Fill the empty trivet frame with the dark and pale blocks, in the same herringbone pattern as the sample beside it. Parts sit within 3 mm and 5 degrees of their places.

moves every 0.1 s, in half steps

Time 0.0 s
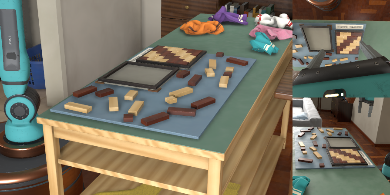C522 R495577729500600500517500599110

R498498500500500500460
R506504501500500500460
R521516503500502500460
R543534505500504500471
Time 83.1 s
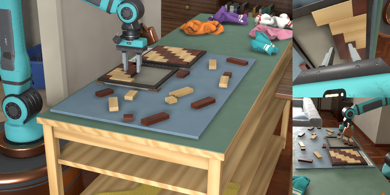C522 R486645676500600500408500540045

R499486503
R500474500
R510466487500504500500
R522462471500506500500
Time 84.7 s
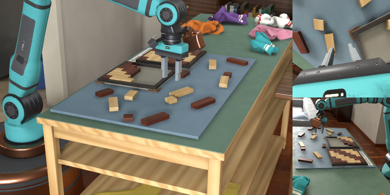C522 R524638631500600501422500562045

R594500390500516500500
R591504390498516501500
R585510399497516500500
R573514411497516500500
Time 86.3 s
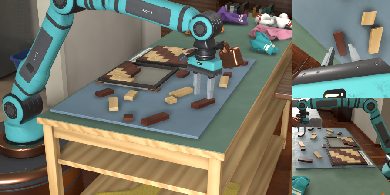C522 R547643604500600500433500574045

hold
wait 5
R499508501500502500500
R499520499
R499528499
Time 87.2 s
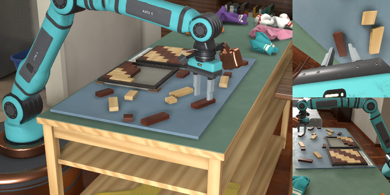C522 R547645604500600500433500575045

R500526500
R499516501
hold
hold
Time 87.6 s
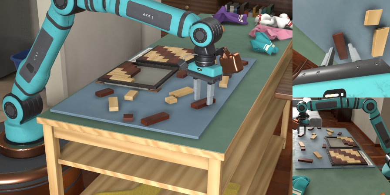C522 R547648604500600500433500575045

hold
R499496501500500500460
R499496501500500500460
R499496501500500500470
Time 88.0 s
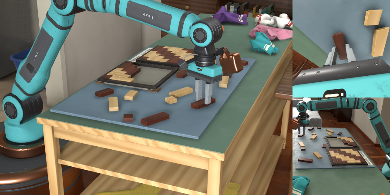C522 R547648603500600500433500575029

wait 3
R499484501
R496470504
R485454516500498500500
R474446533500494500500
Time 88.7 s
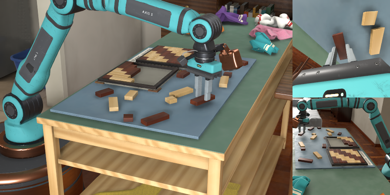C522 R546644604500600500433500574029

R454450555499488499500
R436460574500484500500
R418472593500482500500
R408484603500480500500
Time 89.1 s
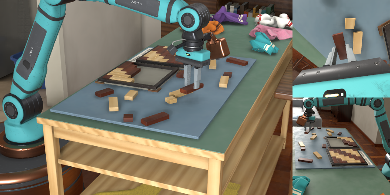C522 R537638616500600500427500569029

R400492610500480500500
R397496613500480500500
R398496614500480500500
R399496613501482502500
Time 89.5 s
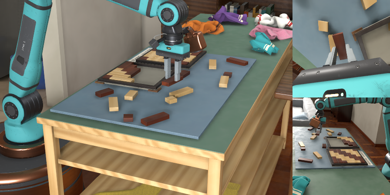C522 R523638631500600499421501561029

R398496614503482500500
R399498616503482500500
R399498614502480499500
R400500614500480500500
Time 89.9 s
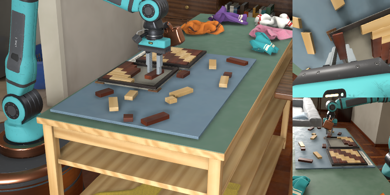C522 R505638651501600500414500551029

R407504605500480500500
R419510591501482502500
R436514571501484502500
R454516550501488502500
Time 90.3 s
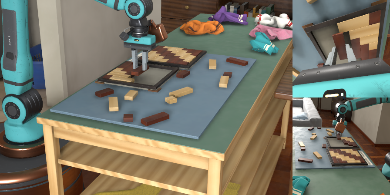C522 R493640665500600500409500542029

R473512531
R485504516500496500500
hold
hold
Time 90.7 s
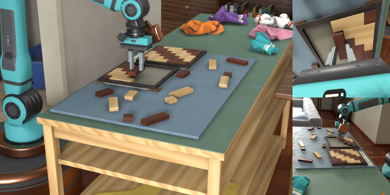C522 R491641667500600500408500540029

R498498501
hold
hold
hold
hold
R497498499
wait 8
R501504502
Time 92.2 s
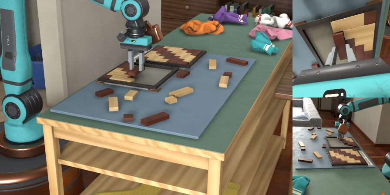C522 R490641667500600500408500540029

R501512502
R501520502
R498522501
R493518499
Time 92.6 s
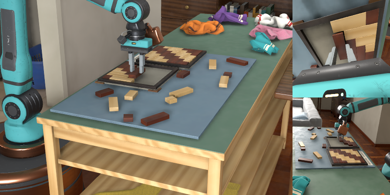C522 R491644667500600500408500540029

R488512497
hold
hold
R496498500500500500500
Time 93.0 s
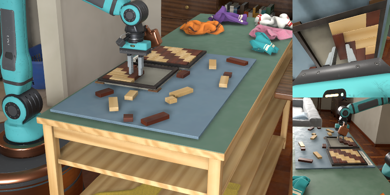C522 R490645667500600500408500540029

hold
hold
R498498501
R501498502
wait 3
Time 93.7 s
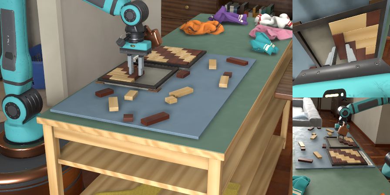C522 R490645667500600500408500540029

R498498501500500500516
hold
hold
hold
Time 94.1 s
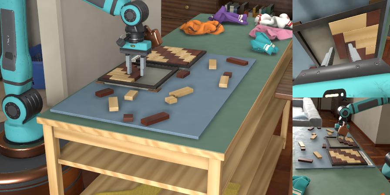C522 R490645667500600500408500540045

R498496501
R498486501
R499474498
R502464484500504500500
R505462463500508500500
